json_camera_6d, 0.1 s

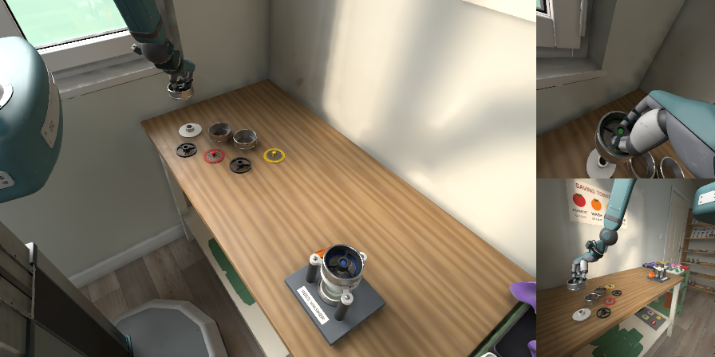R -282 -297 1022, -27 52 81, 56 -60 57, 9, tips 16 30 124, 16 63 125, 7 45 63. Camera 718, 0 -69 -72
{"arm": {"position": [-0.282, -0.297, 1.022], "rotation": [-0.779, -0.613, 0.131, 0.564, -0.595, 0.572], "gripper": 0.009, "thumb": [0.016, 0.030, 0.124], "index": [0.016, 0.063, 0.125], "middle": [0.007, 0.045, 0.063]}}

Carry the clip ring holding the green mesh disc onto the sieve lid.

{"arm": {"position": [-0.282, -0.295, 1.024], "rotation": [-0.779, -0.613, 0.132, 0.565, -0.595, 0.572], "gripper": 0.000, "thumb": [0.017, 0.039, 0.122], "index": [0.017, 0.054, 0.123], "middle": [0.007, 0.046, 0.063]}}
